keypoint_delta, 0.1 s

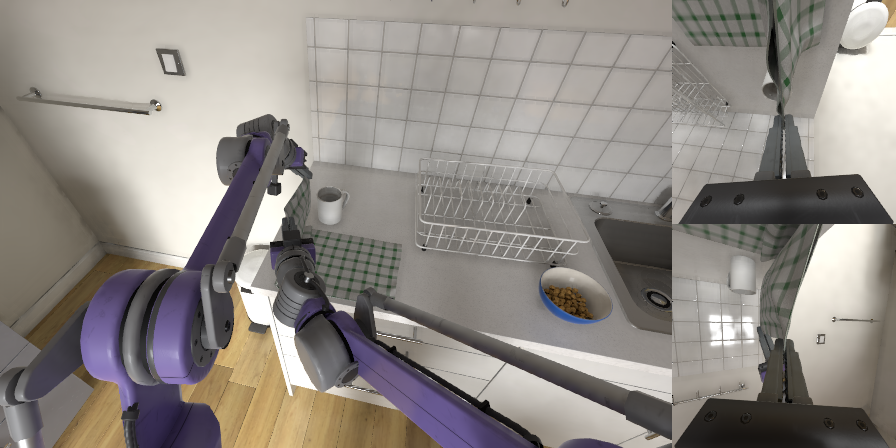R -104 487 515, -20 23 95, -98 -6 -19, 3. L -77 492 703, 28 77 57, -96 19 22, 3. Camera 707, 0 69 72, 100 0 0

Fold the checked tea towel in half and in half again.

R516510495505506498513505502 L528510494483503503492505501
